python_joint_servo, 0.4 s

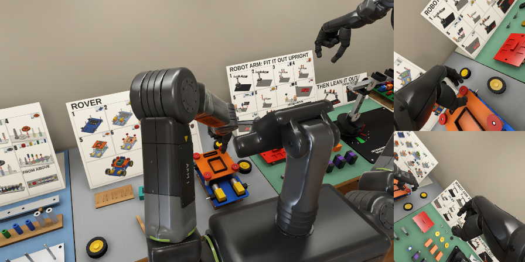R joints 140 56 -75 76 103 -105 4, 460 -352 409, 0 1 -100, 91 42 0, 17, tips 15 24 124, 15 69 126, 6 44 74, -10 40 66, -21 40 59. L joints 158 -5 -140 108 104 -25 80, 482 -49 110, -1 0 -100, -95 32 1, 35, tips 15 -22 125, 24 -72 125, 6 -72 125, -10 -40 66, -22 -39 60. Torso joints 179. Base. Camera -156 249 758, 73 -23 -64, -30 -95 0
right.servo_j([2.450, 0.979, -1.305, 1.323, 1.794, -1.835, 0.072])
right.gripper.move(0.017)
right.move_thumb(0.015, 0.024, 0.124)
right.move_index(0.015, 0.069, 0.126)
right.move_middle(0.006, 0.044, 0.074)
right.move_ring(-0.010, 0.040, 0.066)
right.move_little(-0.021, 0.040, 0.059)
left.servo_j([2.760, -0.084, -2.447, 1.878, 1.811, -0.432, 1.391])
left.gripper.move(0.035)
left.move_thumb(0.015, -0.022, 0.125)
left.move_index(0.024, -0.072, 0.125)
left.move_middle(0.006, -0.072, 0.125)
left.move_ring(-0.010, -0.040, 0.066)
left.move_little(-0.022, -0.039, 0.060)
torso.move(0.179)
base.move(0.000, 0.000, 0.000)

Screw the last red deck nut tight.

right.servo_j([2.447, 0.979, -1.306, 1.326, 1.794, -1.832, 0.073])
right.gripper.move(0.018)
right.move_thumb(0.016, 0.024, 0.125)
right.move_index(0.015, 0.068, 0.125)
right.move_little(-0.021, 0.039, 0.060)
left.servo_j([2.590, -0.167, -2.232, 1.683, 1.844, -1.135, 2.038])
left.gripper.move(0.036)
